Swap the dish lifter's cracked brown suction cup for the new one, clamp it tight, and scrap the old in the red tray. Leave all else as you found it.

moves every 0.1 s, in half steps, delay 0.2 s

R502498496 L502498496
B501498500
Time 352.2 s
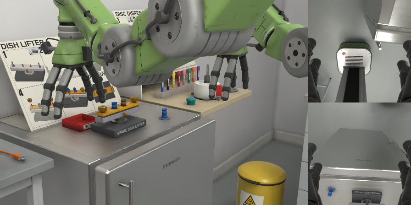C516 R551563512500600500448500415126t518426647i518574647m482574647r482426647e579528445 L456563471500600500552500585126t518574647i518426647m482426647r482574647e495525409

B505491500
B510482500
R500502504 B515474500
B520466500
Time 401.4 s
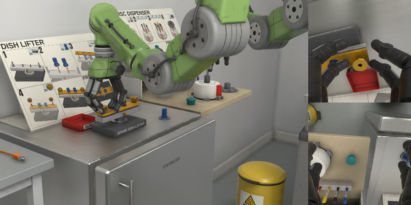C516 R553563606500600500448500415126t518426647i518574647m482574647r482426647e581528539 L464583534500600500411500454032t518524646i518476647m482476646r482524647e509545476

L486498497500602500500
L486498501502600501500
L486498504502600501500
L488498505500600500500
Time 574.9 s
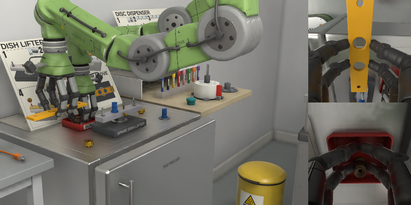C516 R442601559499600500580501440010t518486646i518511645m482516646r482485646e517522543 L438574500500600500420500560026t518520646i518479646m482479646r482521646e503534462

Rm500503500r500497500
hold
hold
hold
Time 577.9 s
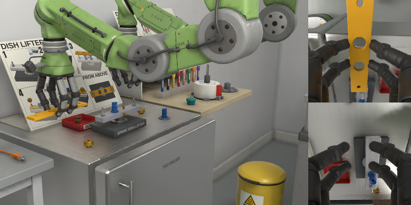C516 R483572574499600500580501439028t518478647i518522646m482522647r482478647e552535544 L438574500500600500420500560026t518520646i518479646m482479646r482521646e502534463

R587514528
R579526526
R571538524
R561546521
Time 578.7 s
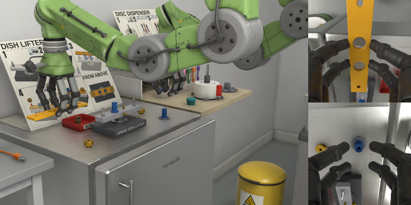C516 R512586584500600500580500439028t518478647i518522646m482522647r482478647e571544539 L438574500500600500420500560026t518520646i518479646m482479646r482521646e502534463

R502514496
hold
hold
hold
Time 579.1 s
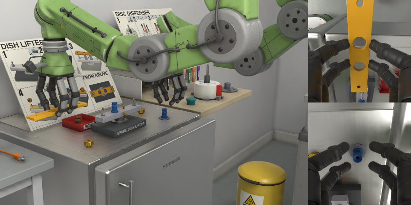C516 R512590584501600500580500440028t518478647i518522646m482522647r482478647e572546539 L438574500500600500420500560026t518520646i518479646m482479646r482521646e502534463

Re501466498
Re501466498
R498500499
hold
Re501464498
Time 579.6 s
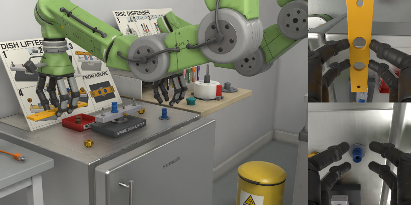C516 R512590584500600500580500439028t518478647i518522646m482522647r482478647e572546539 L438574500500600500420500560026t518520646i518479646m482479646r482521646e502534463

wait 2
R500502500t500502499i500497499m500496499r500503499
R499504502t500507498i500491497m500490497r500510497
R499508502t500502499i500497499m500496499r500504499
R497512501t500499501i500502501m500502501r500498501
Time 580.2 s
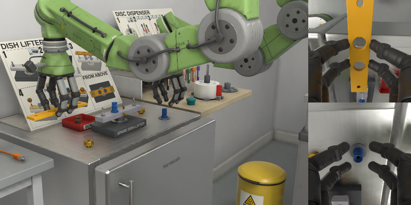C516 R512591584501600500580500439023t518480646i518519645m482519646r482480646e571547539 L438574500500600500420500560026t518520646i518479646m482479646r482521646e502534463

R497516501r500495502
R499520502
R499520502
R499520502
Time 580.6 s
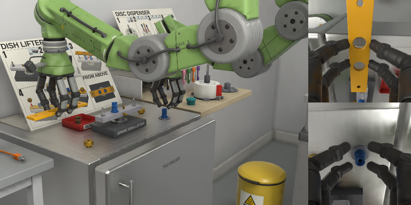C516 R511595585501600500580499440026t518479647i518521646m482520647r482479646e571548539 L438574500500600500420500560026t518520646i518479646m482479646r482521646e502534463

R500518500
R501516498
R501510498
R499506497
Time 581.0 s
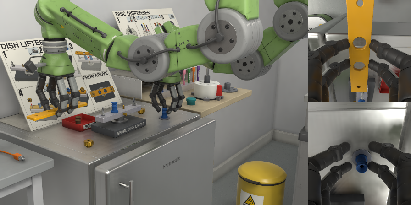C516 R511599585501600500580499439026t518479647i518521646m482521647r482479647e571550539 L438574500500600500420500560026t518520646i518479646m482479646r482521646e502534463

R501502498
hold
hold
hold
R504500500
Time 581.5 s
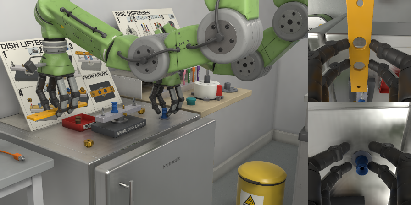C516 R510600585500600500580500439026t518479647i518521646m482521647r482479647e571550539 L438574500500600500420500560026t518520646i518479646m482479646r482521646e502534463

R507500499
R506498497
R505498496
hold
hold
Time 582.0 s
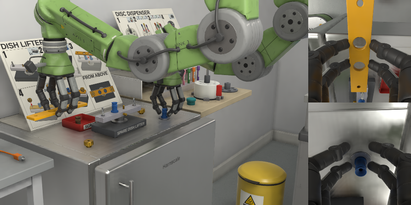C516 R511600585500600500580500439026t518479647i518521646m482521647r482479647e572550539 L438574500500600500420500560026t518520646i518479646m482479646r482521646e502534463

hold
Rt500505500i500496500m500495500r500505500
hold
Rt500505500i500495500m500495500r500505500
Rt500505500i500495500m500494500r500505500
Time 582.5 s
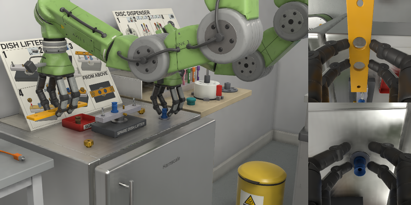C516 R511600585500600500580500439020t518483647i518519646m482518647r482482647e572550539 L438574500500600500420500560026t518520646i518479646m482479646r482521646e502534463

Rt500505500i500495500m500495500r500505500
Rt500505500i500495500m500499500r500501500
Rt500505500i500495500
Rt500505500i500495500r500500499
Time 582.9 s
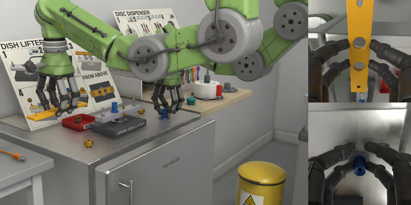C516 R511600585500600500580500439009t518488647i518513646m482515648r482484647e572550539 L438574500500600500420500560026t518520646i518479646m482479646r482521646e502534463

Rt500505500i500495500
Rt500504500i500495500
Rt500503500i500495500
Rt500503498i500496498m500494498r500505498
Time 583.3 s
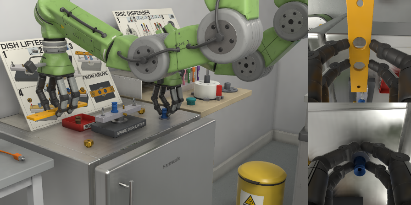C516 R511600585500600500580500439000t518494647i518508647m482515647r482484647e572550539 L438574500500600500420500560026t518520646i518479646m482479646r482521646e502534463

Rt500509495i500487493m500484493r500515494
Rt500517490i500476486m500473487r500526488
Rt500521487i500471481m500468482r500531483
Rt500520488
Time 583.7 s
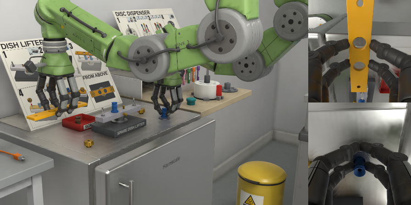C516 R511600585500600500580500439000t518496646i518506646m482513646r482486646e572550539 L438574500500600500420500560026t518520646i518479646m482479646r482521646e502534463

hold
R503498499r500530484
hold
hold
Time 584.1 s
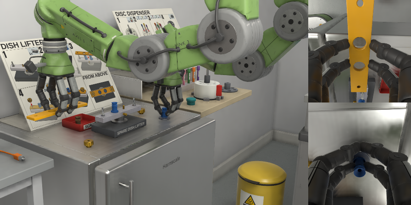C516 R511600585500600500580500440000t518496645i518506645m482512646r482486645e572550539 L438574500500600500420500560026t518520646i518479646m482479646r482521646e502534463

hold
hold
R501498498
R500494500
R500490500
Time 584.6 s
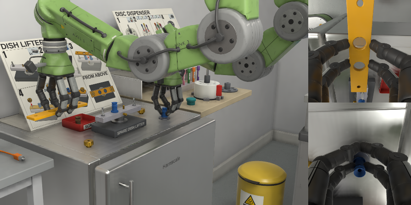C516 R511600585500600500580500439000t518496645i518506645m482512646r482486645e572550539 L438574500500600500420500560026t518520646i518479646m482479646r482521646e502534463

R503488499
R503488499
R503490499
R501490498
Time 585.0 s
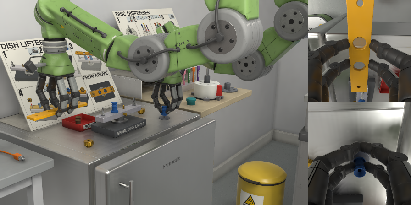C516 R511598585500600500580500439000t518496645i518506645m482512646r482487645e572549539 L438574500500600500420500560026t518520646i518479646m482479646r482521646e502534463

R501490498
R503490499
R503490499
R501492498
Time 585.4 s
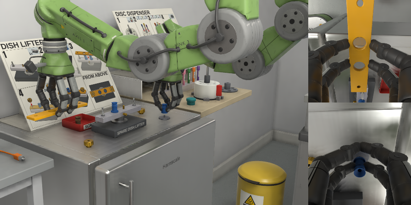C516 R511596585500600500580500439000t518496645i518506645m482512646r482487645e572549539 L438574500500600500420500560026t518520646i518479646m482479646r482521646e502534463

hold
hold
hold
R501488498
R499474497
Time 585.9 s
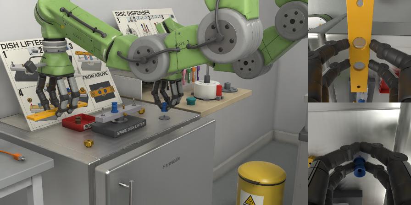C516 R511595585500600500580500440000t518496645i518506645m482512646r482487645e572548539 L438574500500600500420500560026t518520646i518479646m482479646r482521646e502534463

R496460495
R495450493499498502500
R491440491
R484438487
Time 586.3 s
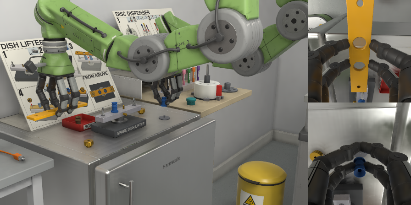C516 R510587584500600500580500440000t518496645i518506645m482512646r482487645e571545539 L438574500500600500420500560026t518520646i518479646m482479646r482521646e502534463

R467452473500500500500
R450472457
R441484450
R437488448
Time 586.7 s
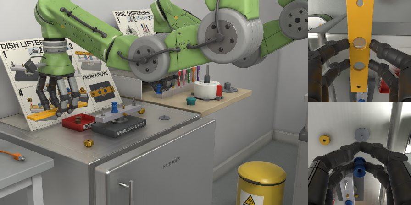C516 R503577578499600500580501440000t518496645i518506645m482512646r482487645e566540540 L438574500500600500420500560026t518520646i518479646m482479646r482521646e502534463

R436492450
R435494452
R436494450
R442494451
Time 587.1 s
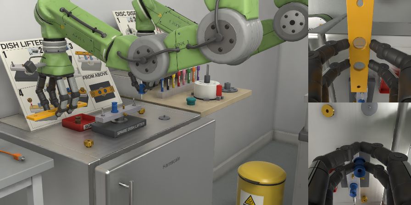C516 R489576568500600500580500440000t518496645i518506645m482512646r482487645e557538540 L438574500500600500420500560026t518520646i518479646m482479646r482521646e502534463

R457506461
R474518477
R490522490
R499520497
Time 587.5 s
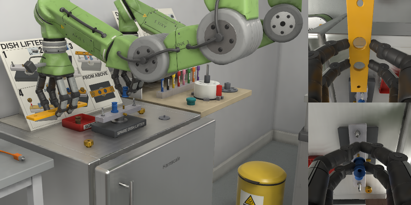C516 R478578559500600500580500440000t518496645i518506645m482512646r482487645e549539539 L438574500500600500420500560026t518520646i518479646m482479646r482521646e502534463

R503512499
hold
hold
hold
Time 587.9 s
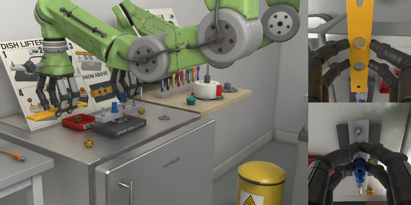C516 R478580559500600500580500440000t518496645i518506645m482512646r482487645e550541539 L438574500500600500420500560026t518520646i518479646m482479646r482521646e502534463

hold
R504502502
R504504505
R504506505
R504508502
R504506502
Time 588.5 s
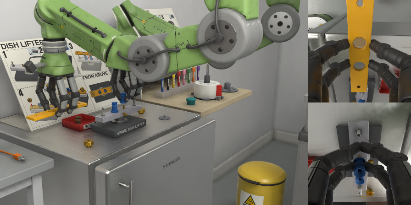C516 R478581560499600500580500440000t518496645i518506645m482512646r482487645e550541539 L438574500500600500420500560026t518520646i518479646m482479646r482521646e502534463

R504504502
hold
R503500499
hold
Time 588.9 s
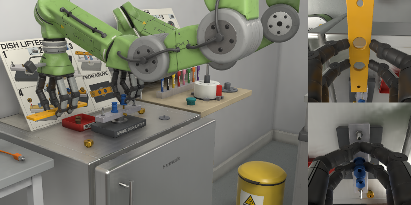C516 R479583560500600500580500440000t518496645i518506645m482512646r482487645e550542539 L438574500500600500420500560026t518520646i518479646m482479646r482521646e502534463

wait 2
R501498498
R499498497
hold
R501498498
hold
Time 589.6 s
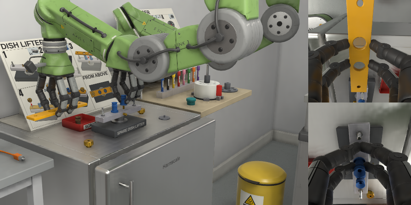C516 R478583560500600500580500440000t518496645i518506645m482512646r482487645e550542539 L438574500500600500420500560026t518520646i518479646m482479646r482521646e502534463

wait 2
R503500499
hold
R502500496
R504502497
R503502499
R503502499
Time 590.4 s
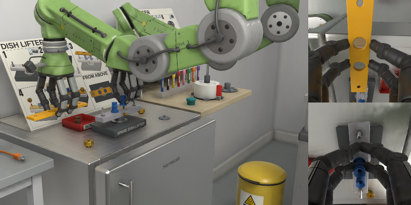C516 R478583559499600500580500440000t518496645i518506645m482512646r482487645e550542539 L438574500500600500420500560026t518520646i518479646m482479646r482521646e502534463

R501502498
R501502498
R503502499
R503498499
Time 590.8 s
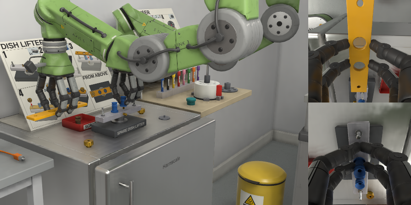C516 R478584559499600500580500440000t518496645i518506645m482512646r482487645e550543539 L438574500500600500420500560026t518520646i518479646m482479646r482521646e502534463

hold
hold
hold
hold
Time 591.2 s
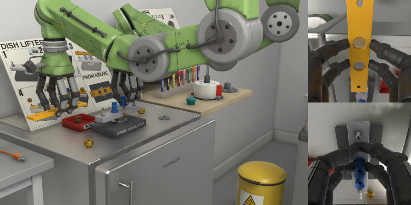C516 R478584559500600500580500440000t518496645i518506645m482512646r482487645e550543539 L438574500500600500420500560026t518520646i518479646m482479646r482521646e502534463

hold
hold
R502500501
hold
R503502499
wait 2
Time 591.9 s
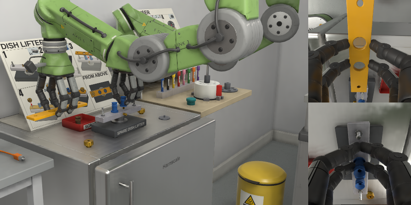C516 R478584559499600500580500440000t518496645i518506645m482512646r482487645e550543539 L438574500500600500420500560026t518520646i518479646m482479646r482521646e502534463

hold
R500498500
hold
R503498499
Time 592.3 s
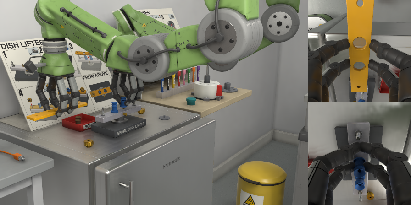C516 R478584559500600500580500440000t518496645i518506645m482512646r482487645e550543539 L438574500500600500420500560026t518520646i518479646m482479646r482521646e502534463

R503500499
hold
R502502501
hold
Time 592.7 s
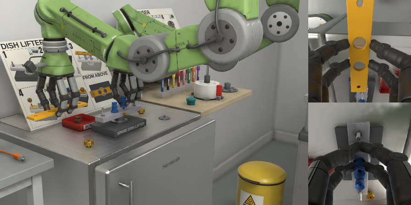C516 R478584559500600500580500440000t518496645i518506645m482512646r482487645e550543539 L438574500500600500420500560026t518520646i518479646m482479646r482521646e502534463

R503502499
hold
hold
R501500498
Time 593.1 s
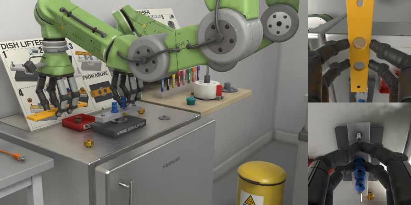C516 R478585559499600500580500440000t518496645i518506645m482512646r482487645e550543539 L438574500500600500420500560026t518520646i518479646m482479646r482521646e502534463

R501502498
hold
hold
hold
R503500499
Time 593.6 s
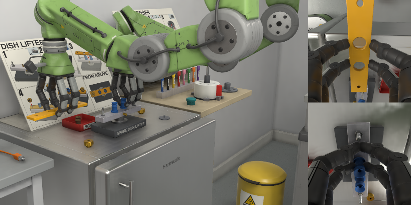C516 R478585559500600500580500440000t518496645i518506645m482512646r482487645e550543539 L438574500500600500420500560026t518520646i518479646m482479646r482521646e502534463

R503502499
R502504501
R502506501
R503506499
R503506499
hold
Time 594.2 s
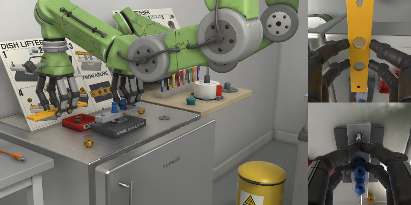C516 R478586559499600500580500440000t518496645i518506645m482512646r482487645e551544539 L438574500500600500420500560026t518520646i518479646m482479646r482521646e502534463

hold
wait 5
R501500498t500519489i500473483m500471484r500529485
Rt500509494i500484490m500481491r500519491
Rt500492499i500504498m500499498r500502498
